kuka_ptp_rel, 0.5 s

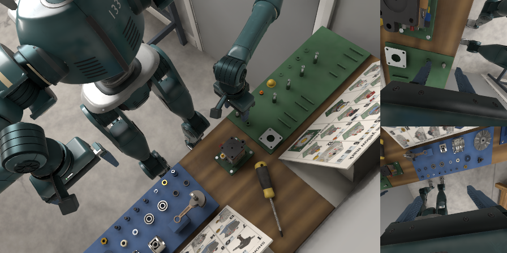R joints 95 57 -65 121 -71 113 -111, 348 -229 298, 0 0 -100, 0 -100 0, 110. L joints 62 48 -78 122 -110 92 -18, 360 167 51, 0 0 -100, -100 0 0, 58. Torso joints 480. Base. Camera 692 -94 888, -42 14 -89, 66 72 -20

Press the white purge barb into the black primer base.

L: PTP_REL {A1 -0.92, A2 0.11, A3 -0.59, A4 -0.37, A5 -1.16, A6 -0.94, A7 -0.29}
L: GRIP(25.9)
